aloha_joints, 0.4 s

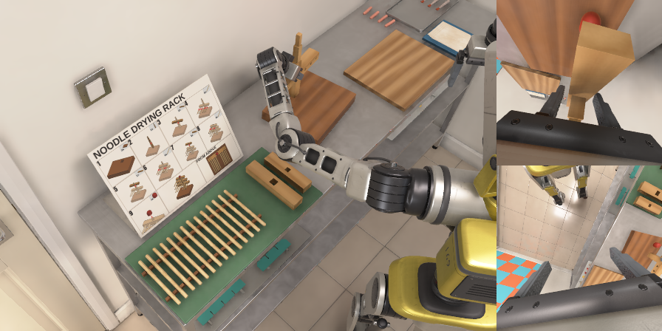R joints 117 5 -68 81 -64 115 -92, 341 29 445, 0 0 -100, 0 100 0, 110. L joints 51 47 -14 51 71 -73 -47, 613 481 158, 61 -30 -74, 44 90 0, 54. Torso joints 477. Base. Camera -570 426 1253, 58 10 -81, 17 -99 0
[0.884, 0.814, -0.246, 0.886, 1.247, -1.267, -0.828, 0.49, 2.042, 0.079, -1.192, 1.417, -1.123, 2.012, -1.609, 1.00, 0.477, 0.000, 0.000, 0.000]

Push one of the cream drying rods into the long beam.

[0.599, 1.047, -0.119, 1.253, 1.338, -1.263, -0.526, 0.49, 2.041, 0.079, -1.192, 1.420, -1.123, 2.011, -1.607, 1.00, 0.478, 0.000, 0.000, 0.000]
